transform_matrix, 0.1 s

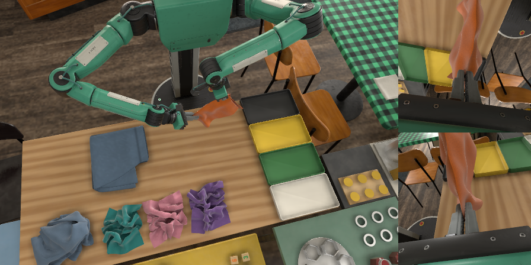R 482 -78 192, -6 86 -51, 100 6 -1, 4. L 477 42 310, 0 33 -95, -100 1 0, 4. Base. Camera 1034 -239 1293, -39 13 -91, 25 97 3
right matrix: -0.024 0.998 -0.059 0.482 0.508 0.063 0.859 -0.078 0.861 -0.009 -0.509 0.192; gripper: 0.004
left matrix: -0.008 -1.000 0.002 0.477 -0.945 0.008 0.326 0.042 -0.326 0.000 -0.945 0.310; gripper: 0.004
base: 0.000 0.000 0.000

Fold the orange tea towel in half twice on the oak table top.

right matrix: -0.021 0.999 -0.029 0.480 0.608 0.036 0.793 -0.090 0.794 0.000 -0.608 0.198
left matrix: -0.009 -1.000 -0.003 0.477 -0.970 0.008 0.243 0.046 -0.243 0.005 -0.970 0.301
